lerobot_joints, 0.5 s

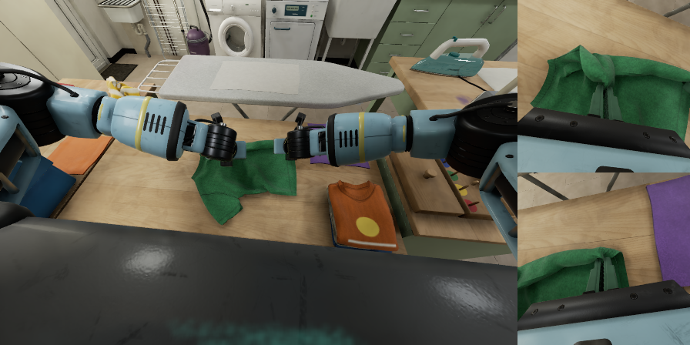R joints 112 17 -118 91 42 -53 94, 606 -51 835, 62 10 -78, 13 -99 -2, 4. L joints 115 30 -115 112 48 -73 102, 527 139 866, 52 9 -85, 13 -99 -2, 5. Torso joints 435. Base. Head 6 57. Camera 168 7 1332, 54 5 -84, 10 -100 0
{"right_j1.pos": 111.9, "right_j2.pos": 17.0, "right_j3.pos": -118.3, "right_j4.pos": 91.4, "right_j5.pos": 41.8, "right_j6.pos": -53.3, "right_j7.pos": 94.1, "right_grip.pos": 3, "left_j1.pos": 114.9, "left_j2.pos": 30.5, "left_j3.pos": -114.5, "left_j4.pos": 112.3, "left_j5.pos": 48.0, "left_j6.pos": -72.6, "left_j7.pos": 102.4, "left_grip.pos": 4, "t1.pos": 434.7, "forward.pos": 0.0, "left.pos": 0.0, "turn_left.pos": 0.0, "pan.pos": 5.7, "tilt.pos": 57.3}

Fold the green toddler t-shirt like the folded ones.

{"right_j1.pos": 110.5, "right_j2.pos": 17.6, "right_j3.pos": -119.7, "right_j4.pos": 93.7, "right_j5.pos": 33.2, "right_j6.pos": -54.6, "right_j7.pos": 100.1, "right_grip.pos": 0, "left_j1.pos": 111.2, "left_j2.pos": 29.7, "left_j3.pos": -116.4, "left_j4.pos": 114.2, "left_j5.pos": 39.9, "left_j6.pos": -74.4, "left_j7.pos": 108.0, "left_grip.pos": 2, "t1.pos": 434.4, "forward.pos": -0.1, "left.pos": 0.0, "turn_left.pos": 0.0, "pan.pos": 5.7, "tilt.pos": 57.3}
